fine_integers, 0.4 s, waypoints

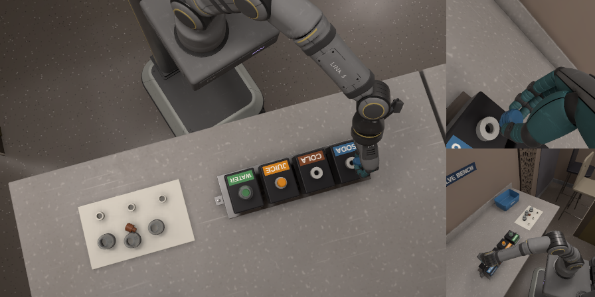R 576 134 124, 0 -1 -100, 93 -36 0, 14, tips 13 25 105, 18 52 105, 4 52 106. Base. Camera 484 -203 1094, -11 8 -99, 54 84 0
57629,13428,12422,25883,17709,-65,1441,1261,2486,10452,1764,5196,10530,388,5177,10586,0,0,0

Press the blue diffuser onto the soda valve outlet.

57666,13429,12195,25873,17715,-30,9,1262,3288,10252,1763,4693,10427,348,4798,10409,26,-3,-2
